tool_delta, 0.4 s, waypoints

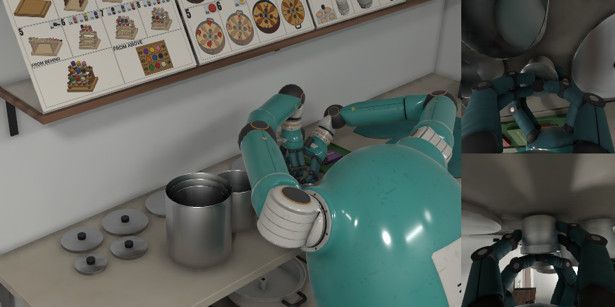R 190 1079 1857, -57 64 -52, 68 0 -73, 51, tips 0 -33 145, 12 34 147, -12 36 146. L 185 1052 1849, 3 100 -7, -38 8 92, 12, tips 0 16 129, 12 -13 131, -12 -14 131. Base. Camera 1110, 1 47 88, 100 -1 0

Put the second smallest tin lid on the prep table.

R502500501500500500486t500522494i500482497m500482496 L499500491500500500488t500487493i500511493m500511493
